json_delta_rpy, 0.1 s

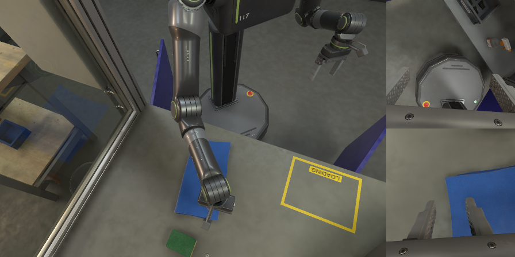R 613 -376 782, 9 -3 -100, -62 -79 -3, 40. L 305 236 853, 19 -26 -95, 3 -96 27, 110. Camera 739 -429 1666, -46 9 -88, 37 93 -9

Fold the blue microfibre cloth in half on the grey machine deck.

{"right": {"position": {"x": 0.7, "y": -1.3, "z": 0.0}}}
